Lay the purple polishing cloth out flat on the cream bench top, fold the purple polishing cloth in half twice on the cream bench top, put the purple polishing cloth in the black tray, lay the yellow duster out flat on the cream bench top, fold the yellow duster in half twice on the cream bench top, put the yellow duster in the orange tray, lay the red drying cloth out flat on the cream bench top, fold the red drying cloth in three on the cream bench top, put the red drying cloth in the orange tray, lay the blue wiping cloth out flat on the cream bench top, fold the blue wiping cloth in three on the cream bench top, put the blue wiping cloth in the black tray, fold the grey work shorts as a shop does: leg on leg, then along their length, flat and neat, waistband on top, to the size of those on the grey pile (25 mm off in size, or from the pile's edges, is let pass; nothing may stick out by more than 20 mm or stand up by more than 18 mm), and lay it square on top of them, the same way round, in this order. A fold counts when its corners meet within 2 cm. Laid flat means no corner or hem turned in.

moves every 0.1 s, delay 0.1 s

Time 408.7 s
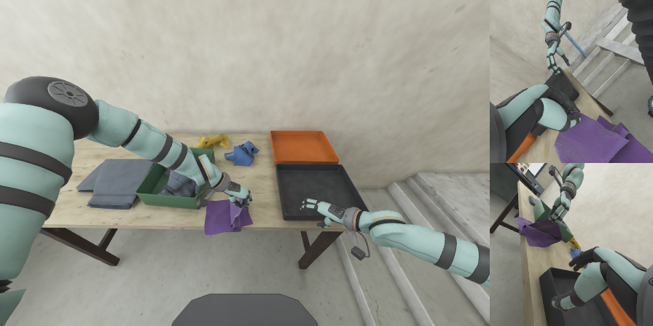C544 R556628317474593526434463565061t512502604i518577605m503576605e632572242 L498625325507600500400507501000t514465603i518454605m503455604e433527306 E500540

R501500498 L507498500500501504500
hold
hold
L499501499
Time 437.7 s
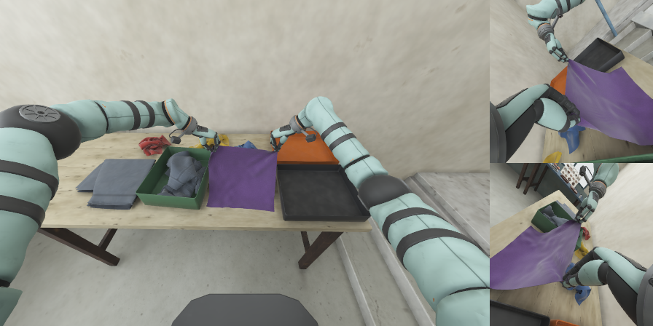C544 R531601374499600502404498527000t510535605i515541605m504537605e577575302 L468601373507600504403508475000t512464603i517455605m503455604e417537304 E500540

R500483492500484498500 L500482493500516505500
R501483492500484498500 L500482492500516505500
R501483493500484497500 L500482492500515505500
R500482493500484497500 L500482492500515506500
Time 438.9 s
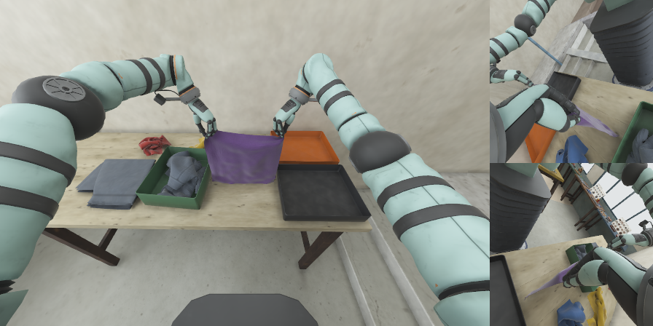C544 R532580367508600504410509458000t508536605i515540604m504537605e564552309 L466579366488599506409487540000t512464603i517455605m503455604e433528306 E500540

hold
hold
hold
hold
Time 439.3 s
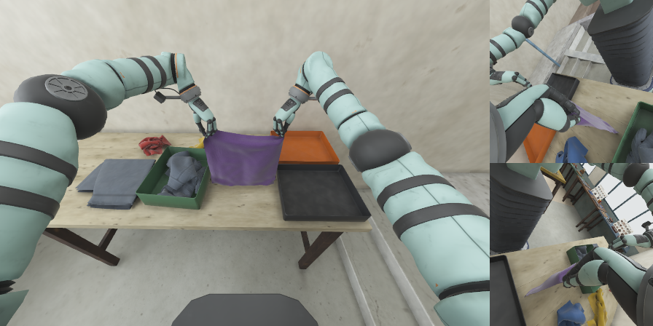C544 R532579366508600504410509458000t508536605i515540604m504537605e564551309 L466578365488599506410486541000t512464603i517455605m503455604e434527305 E500540

R500500498
R500499497
hold
hold
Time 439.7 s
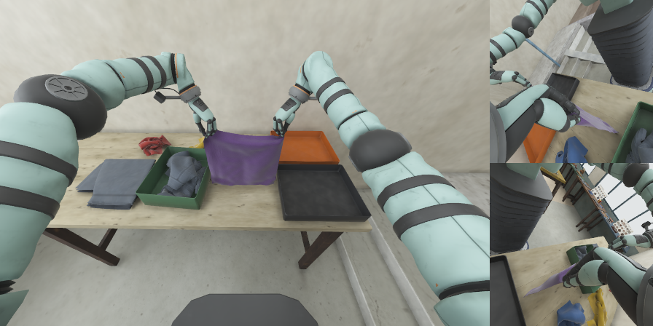C544 R532579366508600504410509458000t508536605i515540604m504537605e564551309 L466579365488599506410486541000t512464603i517455605m503455604e434527305 E500540

hold
hold
hold
hold
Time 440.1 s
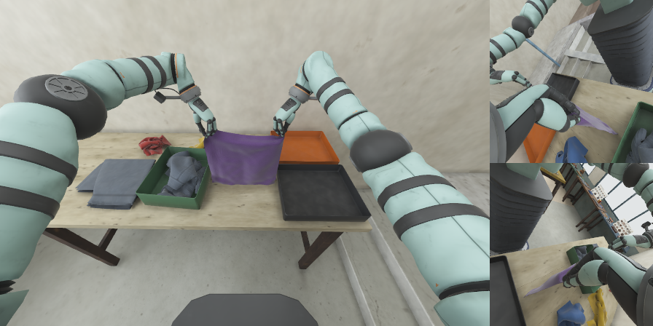C544 R532579366508600504410509458000t508536605i515540604m504537605e564552309 L466579365488599506410486541000t512464603i517455605m503455604e434527305 E500540

hold
hold
R500501498 L500501498
R500503496 L500503496
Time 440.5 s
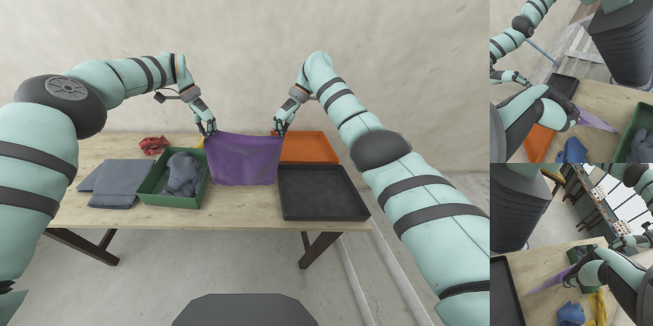C544 R532579366508600504410509458000t508536605i515540604m504537605e564552309 L466579365488599506410486541000t512464603i517455605m503455604e434527305 E500540

R500506493500499500500 L500506493
R501509489 L499510490
R502512486 L498512487500501500500
R502513485 L499512486
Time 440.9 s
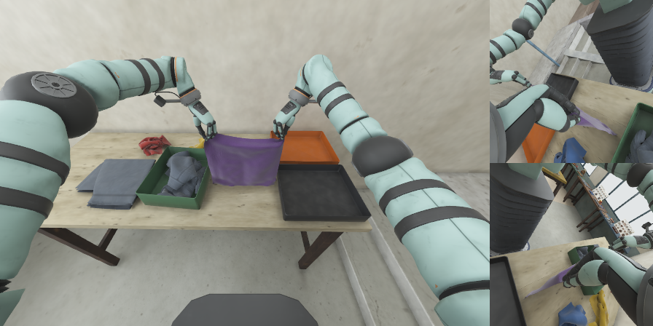C544 R532581364508600504410509457000t508536605i515540604m504537605e568556308 L466581363487599506410486541000t512464603i517455605m503455604e430526305 E500540

R502514486 L500512486
R501514485 L499514484
R500514483 L499515482
R500515481 L500515481
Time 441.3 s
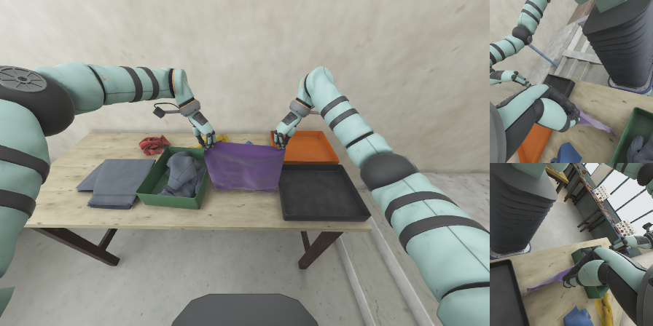C544 R532587358508600505410509457000t508536605i515540604m504537605e575565306 L465587357487599506410486542000t512464603i517455605m503455604e423524303 E500540

R500515480 L500515480e489495495
R500515480 L499515480
R500515480 L500515480
R500516480e509520491 L500517479
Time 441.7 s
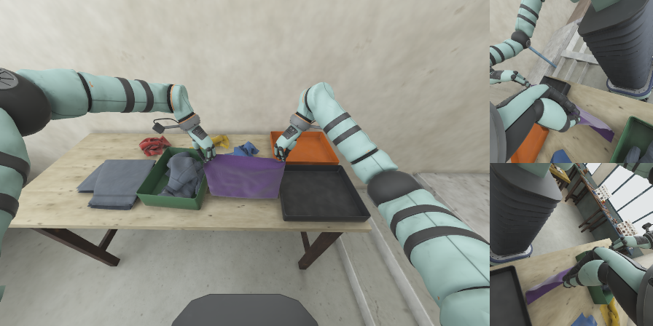C544 R532594350508600505410509457000t508536605i515540604m504537605e582574302 L465594350487599506410486542000t512464603i517455605m503455604e417523300 E500540

R500516481 L499516480
R500516480 L499515480
R500515479 L499514480
R500515479 L499515479
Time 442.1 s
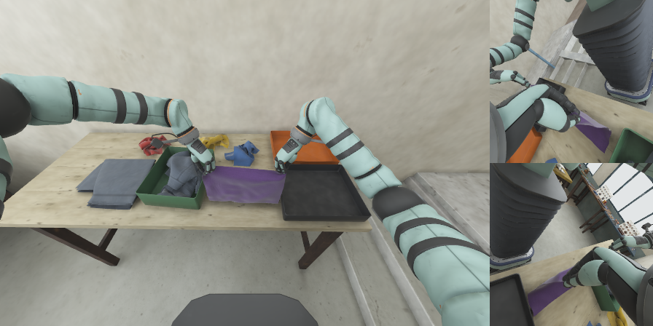C544 R532600341508600505410509457000t508536605i515540604m504537605e586582296 L465600341487599506410486542000t512464603i517455605m503455604e412522298 E500540

R501515481 L499515479
R501516481 L499515480
R501517480 L500515481
R500517480e504516487 L500515480
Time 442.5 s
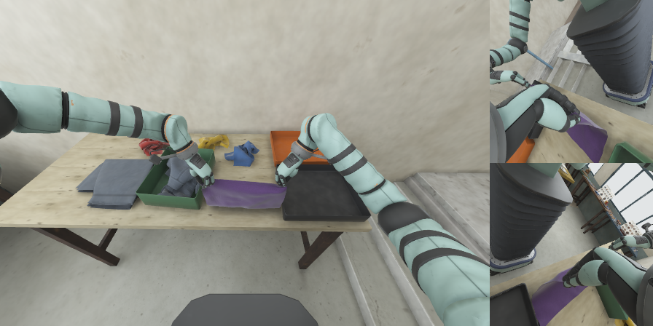C544 R533607333508600505410509457000t508536605i515540604m504537605e590589291 L465607332487599506410486542000t512464603i517455605m503455604e409523297 E500540

R500516480 L500515480
R500515480 L500515480
R501515481 L501515481
R501513483 L501513483
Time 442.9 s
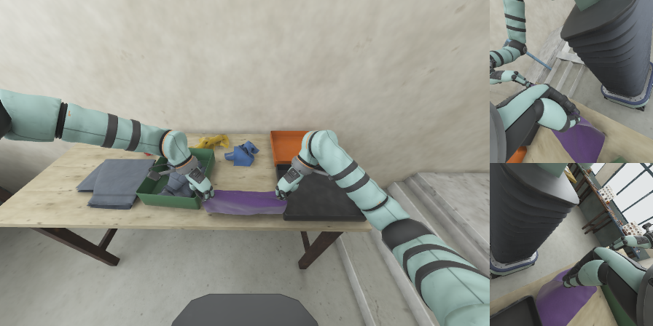C544 R533614324508600505410509457000t508536605i515540604m504537605e593596284 L465613324487599506410486542000t512464603i517455605m503455604e407524296 E500540

R500511485 L500511485
R500510486e500510490 L500510486
R500509487 L500509486
R499509486 L500508486
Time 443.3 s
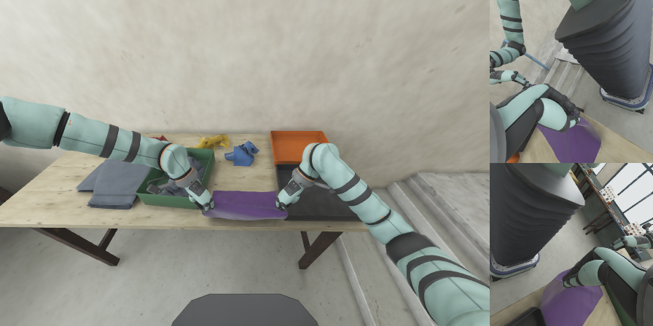C544 R533619318508600504410509457000t508536605i515540604m504537605e594601279 L465618317487599506410486542000t512464603i517455605m503455604e406525296 E500540

R500509487 L500508487
R500508491 L500508490
R500506497 L501506496
R500502506 L501503506
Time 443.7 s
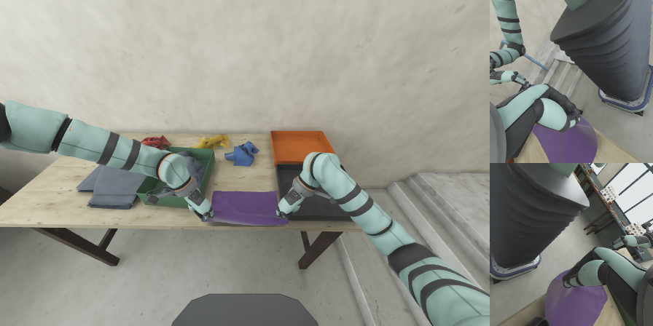C544 R533622313508600504410509457000t508536605i515540604m504537605e595604275 L465622312487599506410486542000t512464603i517455605m503455604e406526296 E500540

R500499513 L500500514
R500498517 L500499517
R500498517 L500498516
R501498516e492495510 L500498516
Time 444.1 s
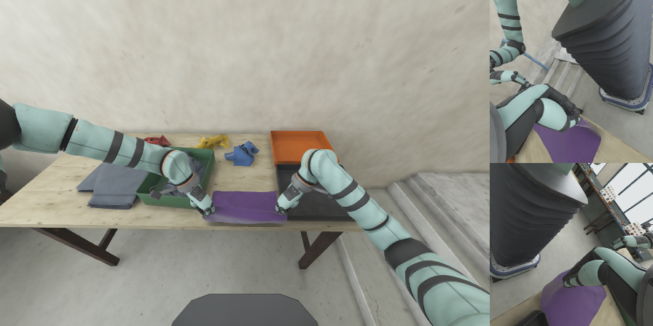C544 R533622318508600504410509457000t508536605i515540604m504537605e593602278 L465622317487599506410486542000t512464603i517455605m503455604e407528297 E500540

R501499515 L500498515
R501499513 L500499512
R500499509 L499499509
R500499504
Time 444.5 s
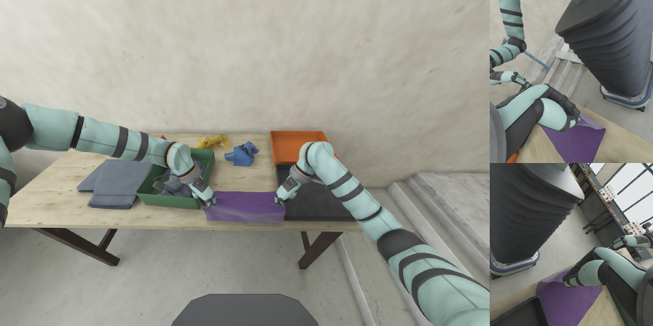C544 R533621325508600504410509457000t508536605i515540604m504537605e590600282 L466621324487599506410486542000t512464603i517455605m503455604e408529299 E500540

L500500500
hold
hold
hold
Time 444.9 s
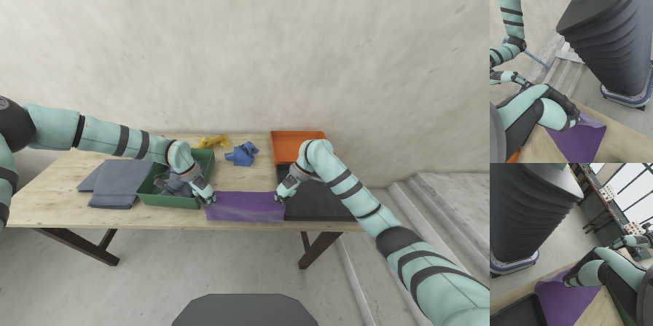C544 R533621326508600504410509457000t508536605i515540604m504537605e590600283 L465621325488599506410486542000t512464603i517455605m503455604e408529299 E500540

hold
R500501500
hold
hold
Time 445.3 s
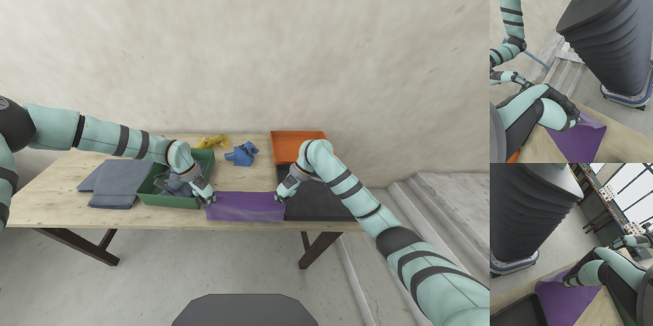C544 R533621326508600504410509457000t508536605i515540604m504537605e590600283 L465621325487599506410486542000t512464603i517455605m503455604e408529299 E500540

hold
R500503503501500499500 L500504503
R500506507501500498500 L500507507501500501500
R499508512501500497500 L500509512502500503500
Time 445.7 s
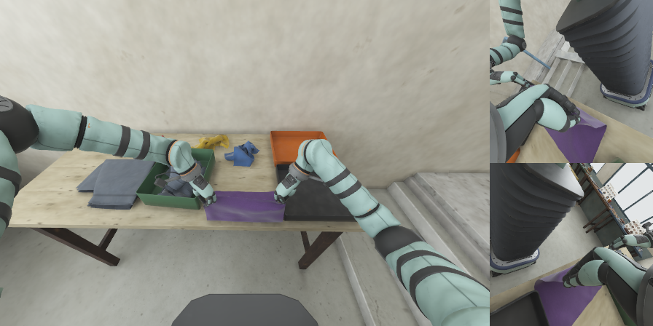C544 R533622328509599505410510457000t508536605i515540604m504537605e589600283 L465622326487599506410486542000t512464603i517455605m503455604e408530299 E500540

R499510515502500496500 L500512515502500504500
R499512516503499496500 L501513515502500503500
R499512517503500496500e484501507 L501512515502500503500
R499511516503500496500 L500512515502499504500
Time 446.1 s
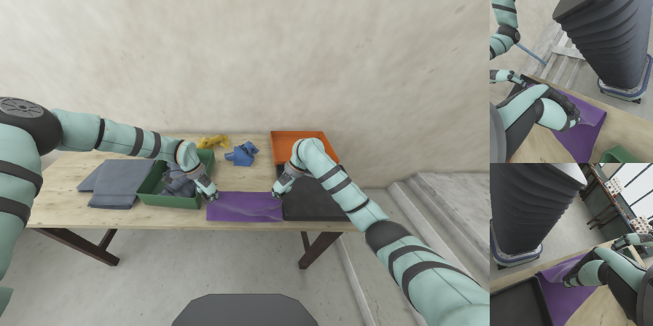C544 R533626335514599507411516457000t508536605i515540604m504537605e585599286 L465627333482598508411481541000t512464603i517455605m503455604e413534302 E500540

R499511516503500496500 L500513515502499504500
R499512516503500495500 L501513514503500503500
R499513514503500496500 L501513514503500503500
R500513512503500496500 L501513514502500503500
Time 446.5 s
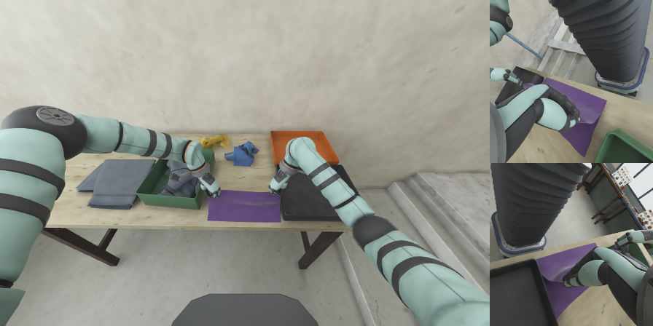C544 R533632342521597510412523457000t508536605i515540604m504537605e578599289 L465632340477597511412475540000t512464603i517455605m503455604e419538305 E500540

R500512512503500496500 L501513513502500503500
R500512512502500496500 L500512512502500503500
R500513512502500496500 L500512512502500503500
R498513512503500496500 L500512512502500503500
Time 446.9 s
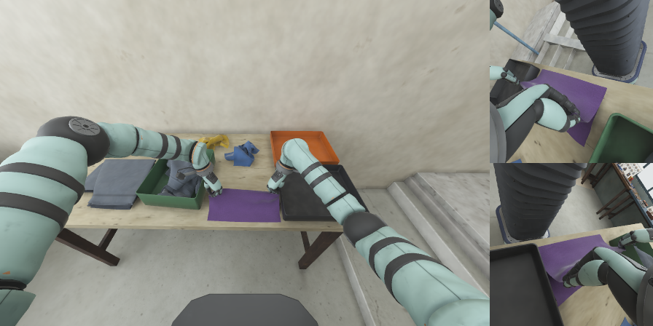C544 R533637348526596512414529458000t508536605i515540604m504537605e573598291 L465638346473595513413470540000t512464603i517455605m503455604e424544307 E500540

R499513512503500496500 L500513512502500503500
R499513511503500496500 L501513512502500503500
R500512511503500497500 L501512511502500503500
R500510508502500498500 L500510509
